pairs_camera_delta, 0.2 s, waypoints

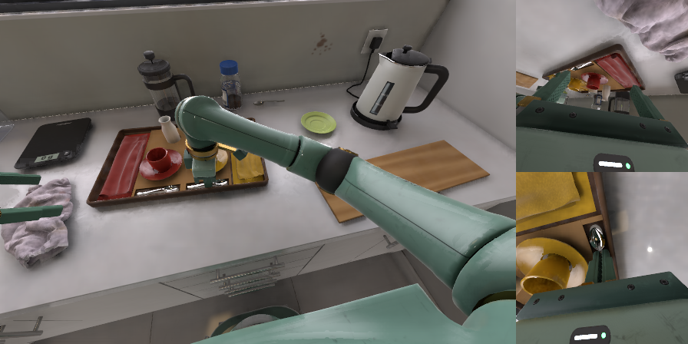R -137 28 518, -12 63 77, 15 78 -61, 4. L -431 45 373, 39 7 92, -79 -48 38, 109. Base. Head -12 52. Camera 453, 0 -62 -79

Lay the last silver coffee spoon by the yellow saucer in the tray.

R: position x=+0 y=+3 z=+4 grip=-4 | base forward=+0 left=+0 turn_left=+0.0 | head pan=-0.1 tilt=+0.0
